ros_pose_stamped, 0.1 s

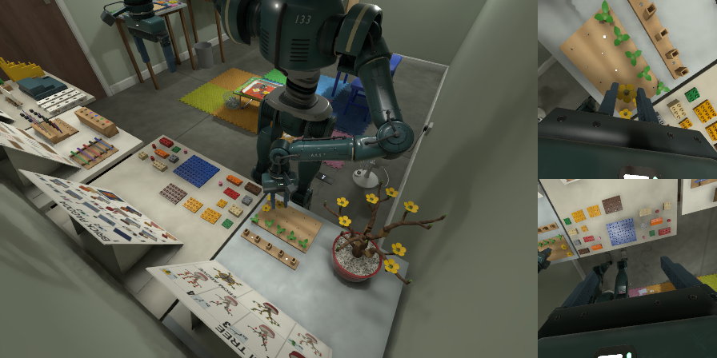R 408 -266 455, 0 0 -100, 0 -100 0, 110. L 421 190 92, 17 13 -98, 65 -76 1, 31. Base. Camera 839 421 779, -54 -36 -76, -56 83 1
right_pose: {position: {x: 0.4078, y: -0.2659, z: 0.4548}, orientation: {x: -1.000, y: 0.000, z: 0.000, w: 0.000}}
right_gripper: {position: 0.1100}
left_pose: {position: {x: 0.4209, y: 0.1904, z: 0.0921}, orientation: {x: -0.932, y: -0.346, z: -0.102, w: 0.034}}
left_gripper: {position: 0.0313}
base: {forward: 0.0000, left: 0.0000, turn_left: 0.000}

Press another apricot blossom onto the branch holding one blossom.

right_pose: {position: {x: 0.4076, y: -0.2660, z: 0.4546}, orientation: {x: -1.000, y: 0.000, z: 0.000, w: 0.000}}
left_pose: {position: {x: 0.4198, y: 0.2200, z: 0.1440}, orientation: {x: -0.925, y: -0.364, z: -0.099, w: 0.038}}
left_gripper: {position: 0.0272}
base: {forward: -0.0002, left: 0.0001, turn_left: 0.000}
